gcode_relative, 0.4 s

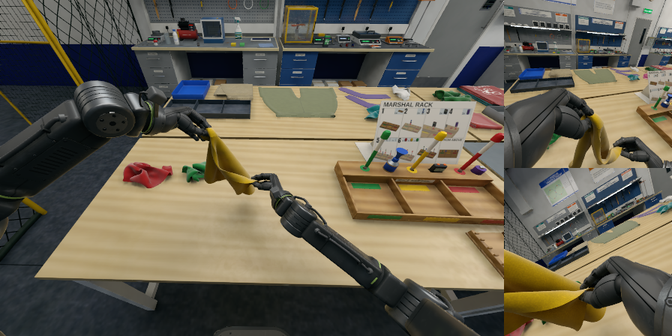R 529 -5 179, 42 84 -34, 90 -44 1, 0, tips 12 34 104, 17 46 105, 4 46 105, -11 41 102, -23 43 92. L 515 110 371, 1 -69 -72, -100 -1 -1, 0, tips 10 -45 99, 20 -43 104, 3 -52 105, -11 -44 102, -23 -46 92. Base. Head 0 45. Camera 135 1 636, 71 0 -71, 0 -100 0

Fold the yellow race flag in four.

T1 G91 G1 X-7.8 Y-42.0 Z35.2 A-8.2 B3.8 C5.3 S0.0
T2 G91 G1 X-6.9 Y0.9 Z-5.0 A1.4 B-0.1 C-0.7 S0.0
